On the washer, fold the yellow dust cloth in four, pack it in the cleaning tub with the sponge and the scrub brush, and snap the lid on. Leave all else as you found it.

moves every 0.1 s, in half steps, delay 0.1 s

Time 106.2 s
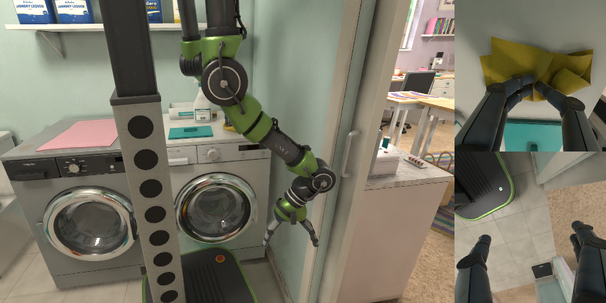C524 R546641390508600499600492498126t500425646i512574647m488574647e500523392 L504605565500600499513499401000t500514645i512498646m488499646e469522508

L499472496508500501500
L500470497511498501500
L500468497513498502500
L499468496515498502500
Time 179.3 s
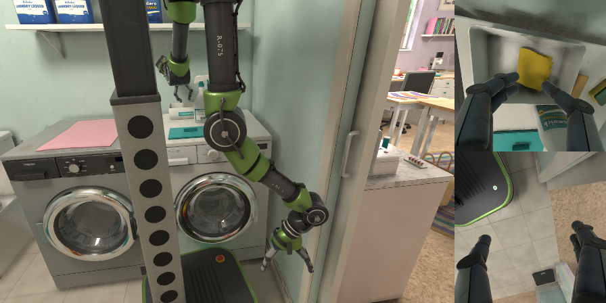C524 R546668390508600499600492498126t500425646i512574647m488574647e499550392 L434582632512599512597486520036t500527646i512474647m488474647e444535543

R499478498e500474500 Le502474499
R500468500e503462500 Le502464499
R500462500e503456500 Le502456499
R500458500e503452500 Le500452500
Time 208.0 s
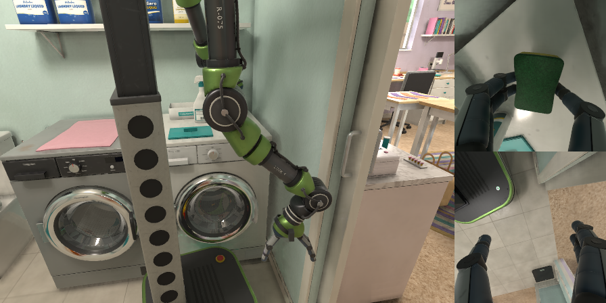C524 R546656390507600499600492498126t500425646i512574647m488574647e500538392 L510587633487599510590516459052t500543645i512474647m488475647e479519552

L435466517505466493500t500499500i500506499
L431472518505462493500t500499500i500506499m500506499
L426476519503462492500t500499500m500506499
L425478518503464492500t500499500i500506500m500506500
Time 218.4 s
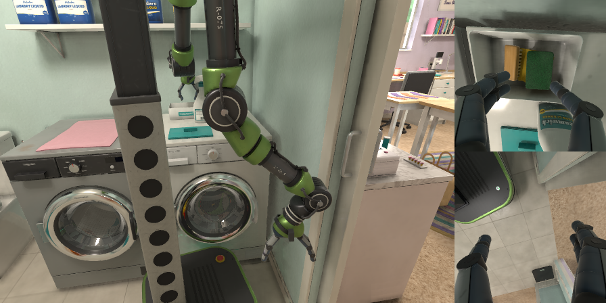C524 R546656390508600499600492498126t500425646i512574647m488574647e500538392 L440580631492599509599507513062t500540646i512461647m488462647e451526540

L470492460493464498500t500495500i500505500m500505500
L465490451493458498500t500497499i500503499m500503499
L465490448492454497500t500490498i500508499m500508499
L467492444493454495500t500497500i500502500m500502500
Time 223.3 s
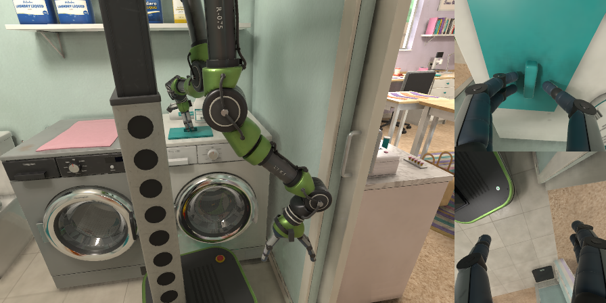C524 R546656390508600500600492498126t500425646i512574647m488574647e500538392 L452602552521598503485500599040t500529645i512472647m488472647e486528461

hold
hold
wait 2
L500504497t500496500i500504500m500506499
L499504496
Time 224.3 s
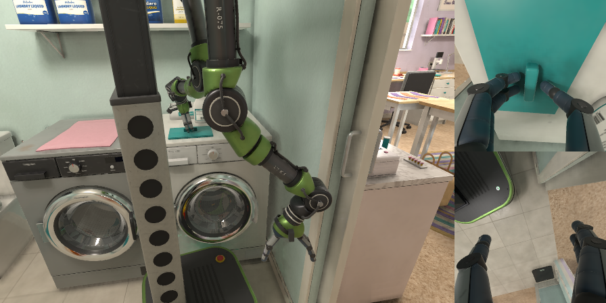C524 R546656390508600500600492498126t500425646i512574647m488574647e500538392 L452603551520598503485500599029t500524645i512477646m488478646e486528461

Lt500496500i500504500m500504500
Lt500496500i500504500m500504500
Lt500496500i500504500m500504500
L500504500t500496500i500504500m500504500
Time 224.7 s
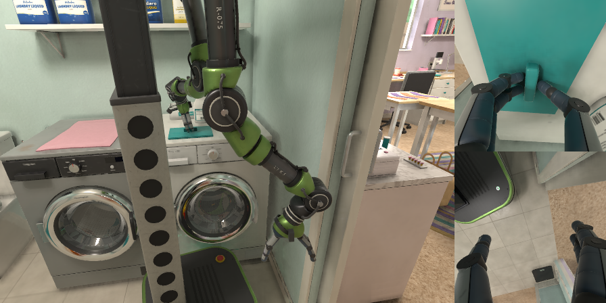C524 R546656390508600500600492498126t500425646i512574647m488574647e500538392 L452603551521598503485500599020t500519645i512482646m488483646e486528461

Lt500496500i500504500m500504500
Lt500501500i500504500m500499500
Lt500499500i500501500m500501500
Lt500490496i500507497m500508497
R500502500 L500504500t500480491i500513494m500516494
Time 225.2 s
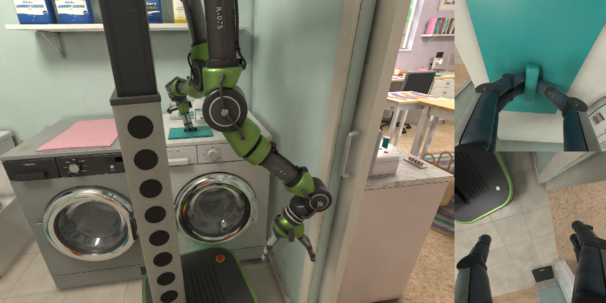C524 R546656390508600500600492498126t500425646i512574647m488574647e500538392 L452603551521598503485500599015t500517645i512485646m488485647e486528460

R500494500e500490500 L500494500t500475487i500519491m500520491e500490500
R500476500e500472500 L500476500e500472500
R500458500e497456500 L500458500e500456500
R497442500e492446499 L499444498t500478489m500520491e502446499
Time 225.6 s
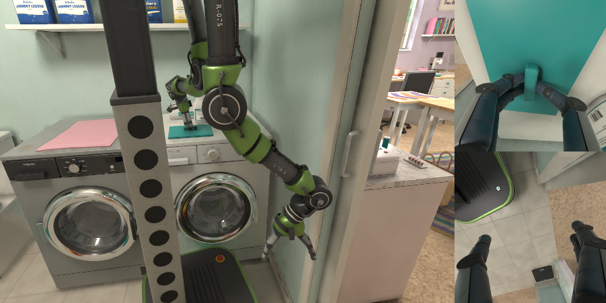C524 R547653390508600500600492498126t500425646i512574647m488574647e499535392 L452600551521598503485500599012t500515644i512486646m488486646e486525460

R497438500e490442501 L499436498e502442499
R500440500e494442500 L499438498e502440499
R500452500e507442499 L498452501e498442501
Re513456499 L498472501e498458504
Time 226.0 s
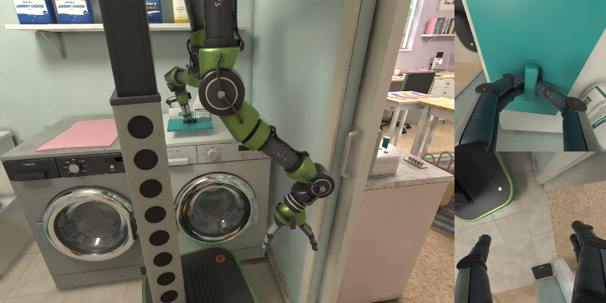C524 R546643390508600500600492498126t500425646i512574647m488574647e498526392 L452590551521598503485500599012t500515644i512486646m488486646e486516460

hold
hold
hold
hold
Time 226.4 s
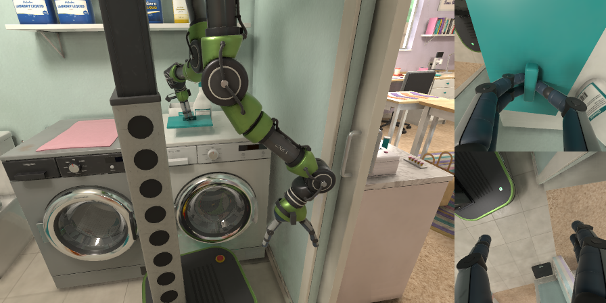C524 R546641390508600500600492498126t500425646i512574647m488574647e500523392 L452588551521598503485500599012t500515644i512486646m488486646e486513461

L494500502498500501500
L487498503498500504500
L473492508497500508500
L460488511494500511500
L448482516492500515500
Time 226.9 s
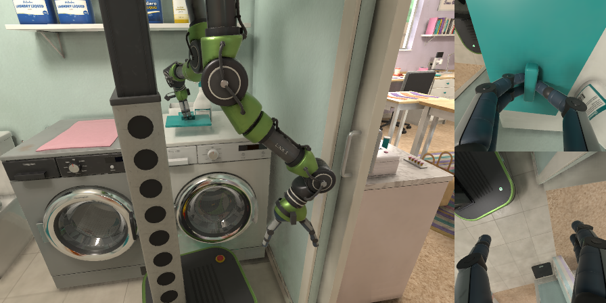C524 R546641390508600500600492498126t500425646i512574647m488574647e500523392 L449587552517598501485501599012t500515644i512486646m488486646e485514462

L438478520489500518500
L433476524489498520500
L430476529490498519500
L432476535490500516500
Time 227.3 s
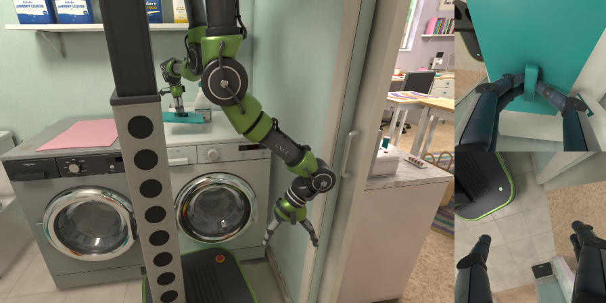C524 R546641390508600500600492498126t500425646i512574647m488574647e500523392 L439583556508600496484505599012t500515644i512486646m488486646e482517468

L436478540491500514500
L441478548
L445480556495500507500
L452482563
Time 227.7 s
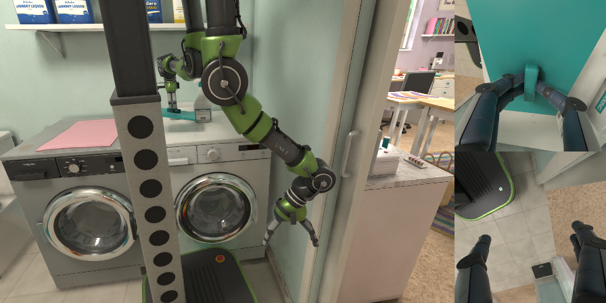C524 R546641390508600500600492498126t500425646i512574647m488574647e500523392 L429579562502600492484508598012t500515644i512486646m488486646e477520477

L457484567500500500500
L463486570503500497500
L467488571503500495500
L469492574503500492500
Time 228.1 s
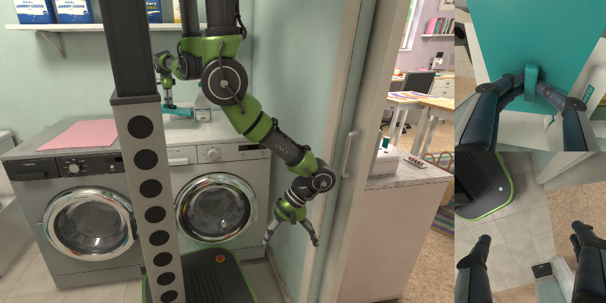C524 R546641390508600500600492498126t500425646i512574647m488574647e500523392 L423576573503600492484508598012t500515644i512486646m488486646e470522487

L474496576503502492500
L475498578504502489500
L479500579505500488500
L482502580505500488500
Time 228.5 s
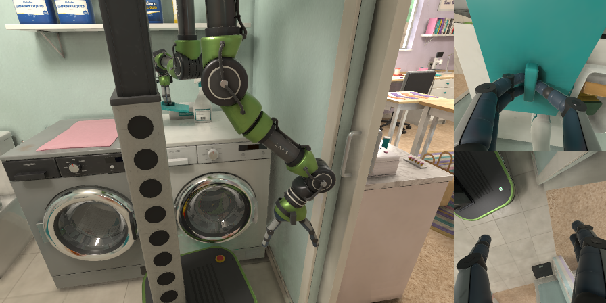C524 R546641390508600500600492498126t500425646i512574647m488574647e500523392 L419576585508599494485507599012t500515644i512486646m488486646e463523498

L483506578505500488500
L485506580505500488500
L485508580505500488500
L488506580505500490500
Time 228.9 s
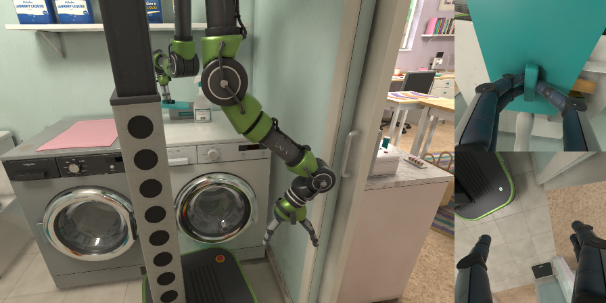C524 R546641390508600500600492498126t500425646i512574647m488574647e500523392 L417576597515599496486506599012t500515644i512486646m488486646e457522509

L490506580503500492500t500479490i500519491m500521490
L492506579503500495500
L493508580503500495500
L496508581
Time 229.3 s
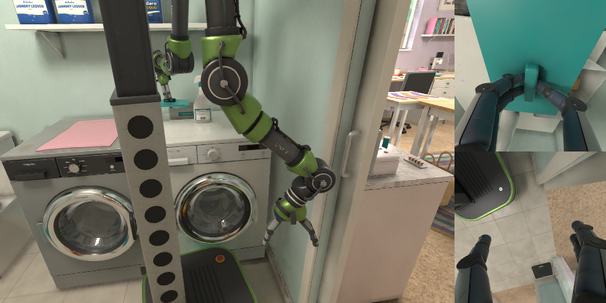C524 R546641390508600500600492498126t500425646i512574647m488574647e500523392 L416577610519598497486505599012t500515644i512486646m488486646e451519519

L503508580502500496500
L515510578
L526510573
L542510564502500499500
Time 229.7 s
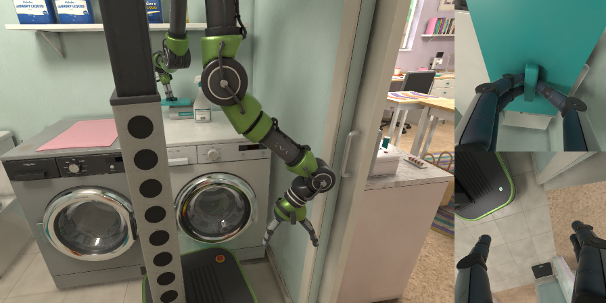C524 R546641390508600499600492498126t500425646i512574647m488574647e500523392 L417578622521598498486505599012t500515644i512486646m488486646e447515530

L555508553
L565508541
L570508534
L568510526
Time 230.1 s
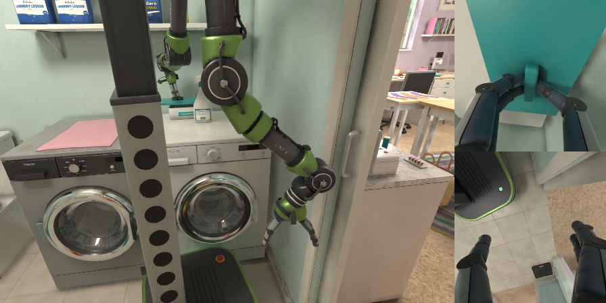C524 R546641390508600499600492498126t500425646i512574647m488574647e500523392 L426579630521598498486505599012t500515644i512486646m488486646e449513534

L561512521
L544514514
L527516506
L513514502
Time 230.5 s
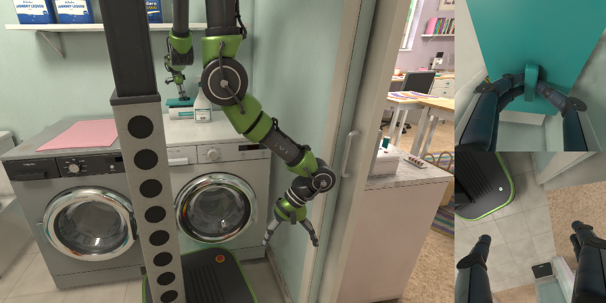C524 R546641390508600499600492498126t500425646i512574647m488574647e500523392 L434581633521598498486505599012t500515644i512486646m488486646e452513535

hold
hold
hold
hold
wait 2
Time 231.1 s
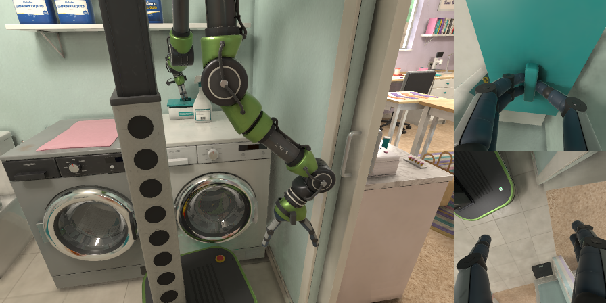C524 R546641390508600499600492498126t500425646i512574647m488574647e500523392 L435581633521598498486505599012t500515644i512486646m488486646e452513535

L499502496
hold
hold
L499502498
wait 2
L500504500
L501508502
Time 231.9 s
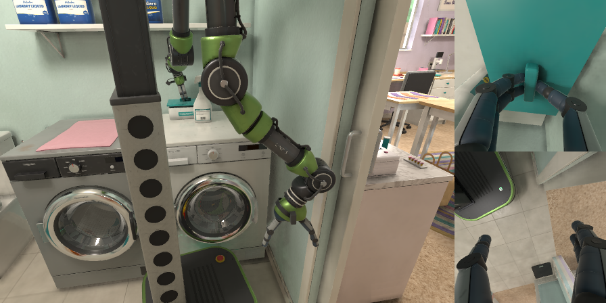C524 R546641390508600499600492498126t500425646i512574647m488574647e500523392 L435581633521598498486505599012t500515644i512486646m488486646e452513535

L503510503
L503512503
L500512503
L501512502
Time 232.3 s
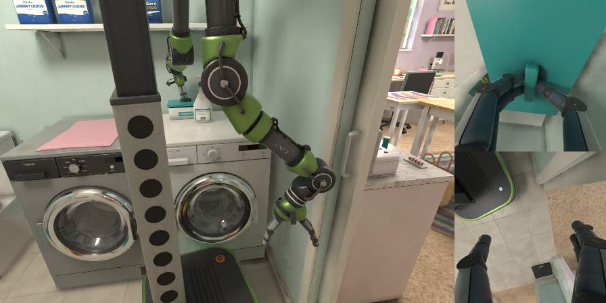C524 R546641390508600499600492498126t500425646i512574647m488574647e500523392 L435583633521598498486505599012t500515644i512486646m488486646e452513536

hold
hold
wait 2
L499504498502498499500t500480491i500520491
L499506498
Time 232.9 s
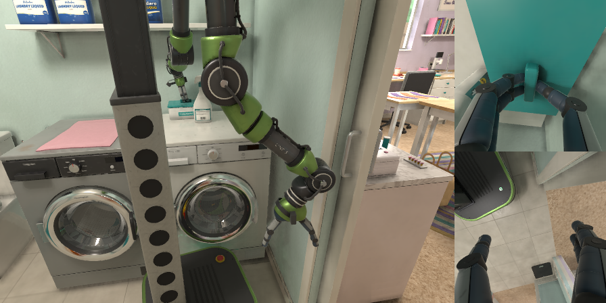C524 R546641390508600499600492498126t500425646i512574647m488574647e500523392 L435584634521598498486505599012t500515644i512486646m488486646e452513536

L499510498
L499510498500500500500
L499512498
L499510498
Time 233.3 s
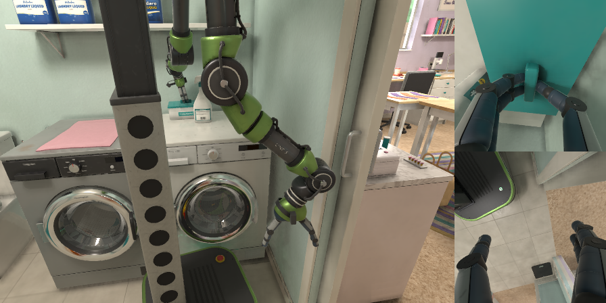C524 R546641390508600499600492498126t500425646i512574647m488574647e500523392 L435585634521598499485504599012t500515644i512486646m488486646e452513536

L499510498
L500510500
hold
L502508499
